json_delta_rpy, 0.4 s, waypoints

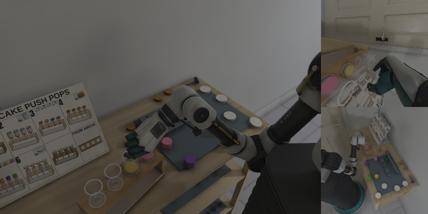R 517 -197 221, 72 -25 -65, 33 95 0, 26, tips 15 18 124, 15 75 125, 6 43 73, -10 40 65, -21 39 59. Base. Camera 446 299 803, -3 -76 -65, -100 3 1

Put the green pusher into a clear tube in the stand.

{"arm": {"position": {"x": 12.3, "y": -37.8, "z": 7.2}, "rotation": {"roll": -2.2, "pitch": 8.2, "yaw": -3.8}, "grip": 0.30, "thumb": {"thumb_x": 0.0, "thumb_y": -2.0, "thumb_z": 0.0}, "index": {"index_x": -0.1, "index_y": 3.2, "index_z": 0.1}, "middle": {"middle_x": 0.0, "middle_y": 0.0, "middle_z": 1.1}, "ring": {"ring_x": 0.0, "ring_y": 0.1, "ring_z": 1.0}, "little": {"little_x": 0.2, "little_y": 0.0, "little_z": 1.1}}, "base": {"forward": 0.1, "left": 0.0, "turn_left": 0.0}}
